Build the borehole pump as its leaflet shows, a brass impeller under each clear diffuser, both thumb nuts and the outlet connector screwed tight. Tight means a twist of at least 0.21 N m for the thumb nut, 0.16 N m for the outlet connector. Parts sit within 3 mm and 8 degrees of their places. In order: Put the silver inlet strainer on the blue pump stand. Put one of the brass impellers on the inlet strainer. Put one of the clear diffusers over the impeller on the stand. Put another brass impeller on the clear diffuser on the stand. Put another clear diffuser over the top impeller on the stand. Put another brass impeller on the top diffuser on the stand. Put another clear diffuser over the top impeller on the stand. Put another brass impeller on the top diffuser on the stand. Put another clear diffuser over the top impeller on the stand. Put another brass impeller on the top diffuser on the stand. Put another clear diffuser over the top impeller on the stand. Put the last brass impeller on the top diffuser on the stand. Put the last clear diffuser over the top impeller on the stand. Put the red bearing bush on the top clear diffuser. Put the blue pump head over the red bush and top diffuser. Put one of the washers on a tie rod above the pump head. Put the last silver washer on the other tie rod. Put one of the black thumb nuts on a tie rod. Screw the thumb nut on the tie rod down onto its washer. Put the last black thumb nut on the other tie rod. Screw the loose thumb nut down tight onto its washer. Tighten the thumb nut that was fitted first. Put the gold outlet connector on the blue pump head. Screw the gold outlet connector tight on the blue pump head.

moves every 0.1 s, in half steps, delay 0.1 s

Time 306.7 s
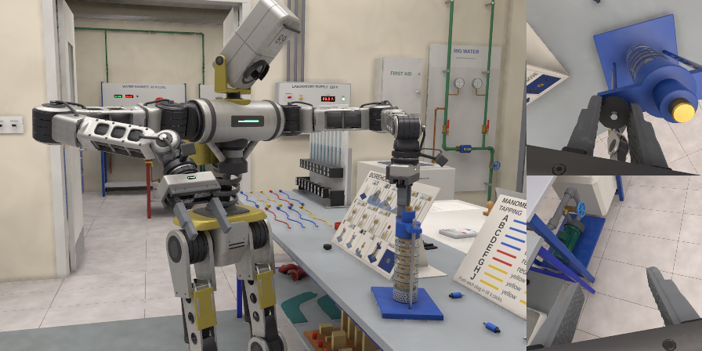C507 R476554464546569445423500436065e383505514 L590562542500600500431500427027e594502614

L498502501500606500500e500498500
L498502501500586500500
L498502501500562500500
L498502501500534500500
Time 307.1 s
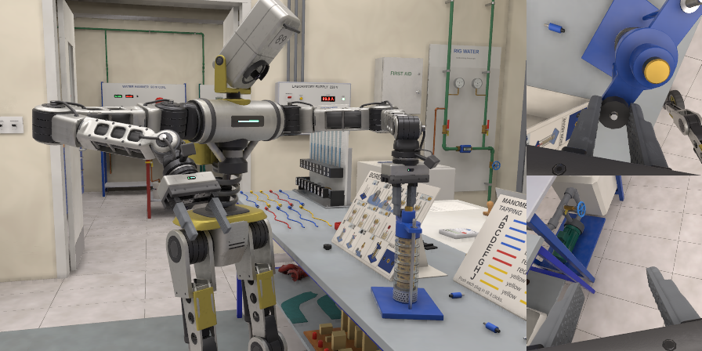C507 R476554464546569445423500436065e383505514 L590562542500600500401500483027e594502614

hold
hold
L498502501500498500514
L498502501500498500510
